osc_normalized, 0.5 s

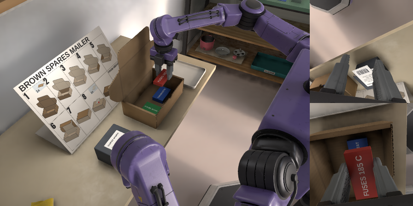R 548 -46 124, -2 -1 -100, -99 -13 2, 39. L 298 386 220, 16 -28 -95, 62 77 -12, 40. Base. Camera 105 604 794, 41 -54 -73, -81 -59 -2

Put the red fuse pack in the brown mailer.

[0.002, 0.002, -0.024, 0.000, 0.000, 0.000, 0.38, 0.000, 0.000, 0.000, 0.000, 0.000, 0.000, 0.15, 0.000, 0.000, 0.000]
